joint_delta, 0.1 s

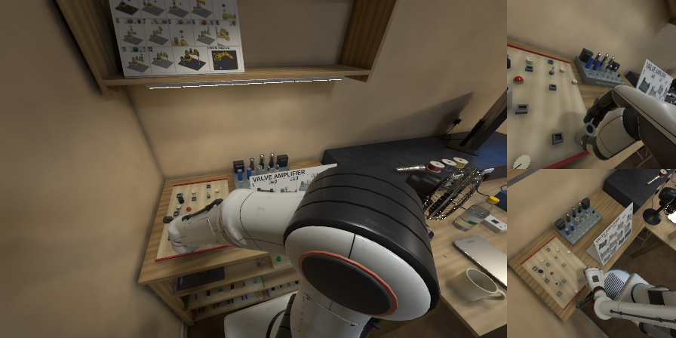R joints -42 -1 137 -73 61 110, 459 157 896, 12 0 -99, 72 -68 9, 26, tips 21 41 177, 35 88 178, 9 90 178, -14 57 88, -30 57 79. Torso joints 465. Base. Camera 24 134 1545, 77 -21 -61, -27 -96 0

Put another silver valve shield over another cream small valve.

R500499500500500499485t502512498i498494499m499496499r499501498l500500499 B500500500
